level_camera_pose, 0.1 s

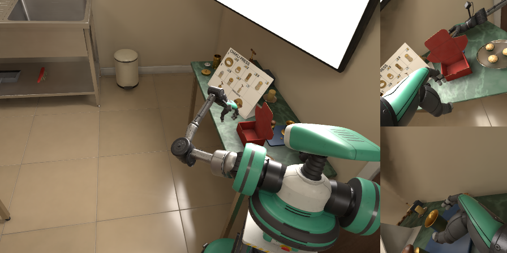R 720 1081 1182, -44 20 87, 89 0 45, 70, tips 15 4 124, 24 90 126, 6 89 126, -10 40 66, -21 39 60. L 300 988 1130, 0 100 0, -89 0 -46, 54, tips 15 -13 124, 24 -81 125, 6 -82 125, -10 -40 66, -22 -39 59. Base. Camera 1920, 7 68 73, 100 -10 0
R680770546456520587589500545070t500500500i500500500m500500500r500500500l500500500 L575747532500600500411500454054t500500500i500500500m500500500r500500500l500500500 B500500500

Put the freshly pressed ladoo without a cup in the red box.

R683767542463527589590484542058t500505500i500495500m500495500 L575747533500600500411500454054r499500500
